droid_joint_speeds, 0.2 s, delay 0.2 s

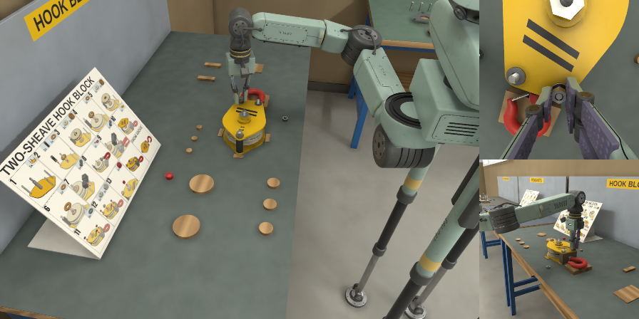R joints 80 102 -81 91 -78 99 -98, 672 -297 930, -1 1 -100, 94 35 0, 17. Torso joints 617. Base. Camera 483 713 1603, 14 -72 -68, -98 -18 0

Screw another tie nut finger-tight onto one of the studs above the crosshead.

[0.03, 0.14, -0.13, 0.04, 0.10, -0.15, 2.02, 0.91, 0.000, 0.000, 0.000, 0.00]
